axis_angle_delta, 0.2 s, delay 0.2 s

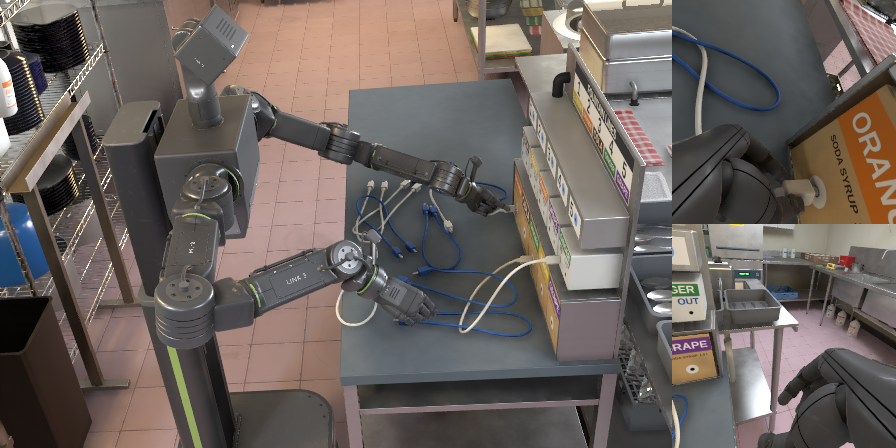R 468 -335 212, 37 44 -82, 77 -64 0, 18, tips 12 18 105, 13 60 105, 6 37 62, -8 34 55, -18 33 50. L 720 238 48, 85 -29 -45, -1 -85 53, 3, tips 13 -29 104, 13 -51 106, 5 -37 53, -8 -35 48, -18 -34 44. Base. Camera 411 -1484 1178, -6 83 -55, 100 2 -9

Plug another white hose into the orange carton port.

right position: 0.1 0.0 0.0; rotation: -0.95 0.31 0.00 0.1; gripper: 1.7; thumb: 0.0 0.0 0.0; index: 0.0 0.0 0.0; middle: 0.0 0.0 0.0; ring: 0.0 0.0 0.0; little: 0.0 0.0 0.0
left position: 1.0 0.0 0.0; rotation: -0.44 -0.40 0.80 0.2; gripper: 0.0; thumb: 0.6 -3.8 -2.4; index: 1.0 4.0 -2.8; middle: 0.0 -0.1 -0.1; ring: 0.0 -0.1 -0.1; little: 0.0 -0.1 -0.1
base: 0.0 0.0 0.0
